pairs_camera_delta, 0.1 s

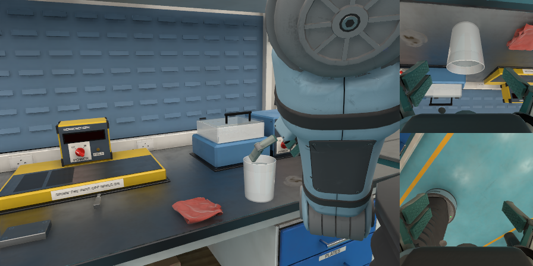R 840 56 433, 4 98 21, 93 4 -37, 120. L 187 56 664, -27 64 72, -88 13 -45, 120. Camera 339, -4 -98 -21

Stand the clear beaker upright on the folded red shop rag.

R: position x=+0 y=+0 z=+0 | L: position x=-5 y=+11 z=+13 grip=+1
